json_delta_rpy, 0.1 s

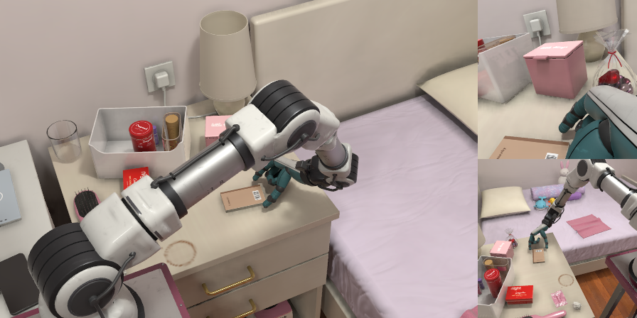R 596 -576 707, 12 70 -71, 99 -17 0, 54, tips 15 -1 124, 15 94 125, 6 43 74, -10 41 66. Camera -387 -130 1823, 68 -27 -68, -40 -91 -4

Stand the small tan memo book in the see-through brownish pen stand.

{"arm": {"position": {"x": 0.1, "y": 0.4, "z": -1.1}, "grip": 0.52, "thumb": {"thumb_x": 0.0, "thumb_y": 2.0, "thumb_z": 0.0}, "index": {"index_x": 0.0, "index_y": -2.0, "index_z": 0.0}, "ring": {"ring_x": 0.0, "ring_y": 0.0, "ring_z": -1.1}}}
